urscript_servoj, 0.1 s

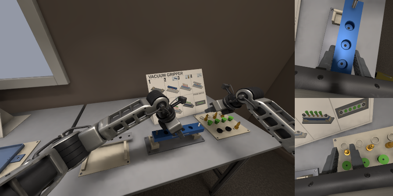R joints 29 55 -9 94 -122 77 1, 542 -418 88, 60 9 -80, 14 -99 0, 26. L joints 64 -3 -65 84 -117 79 -7, 418 -183 84, 7 -52 -85, -99 -13 -1, 40. Torso joints 396. Base. Camera 130 -10 434, 86 -10 -50, -11 -99 0
servoj([0.5051, 0.9537, -0.1524, 1.6484, -2.1342, 1.3446, 0.0220]) # right
rq_move(194) # right
servoj([1.1164, -0.0600, -1.1307, 1.4673, -2.0469, 1.3845, -0.1183]) # left
rq_move(162) # left
set_torso([0.396])
set_base([0.000, 0.000, 0.0000])

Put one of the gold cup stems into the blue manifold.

servoj([0.5010, 0.9540, -0.1512, 1.6500, -2.1346, 1.3418, 0.0224]) # right
servoj([1.0994, -0.0558, -1.1405, 1.4102, -2.0476, 1.3412, -0.1752]) # left
rq_move(186) # left
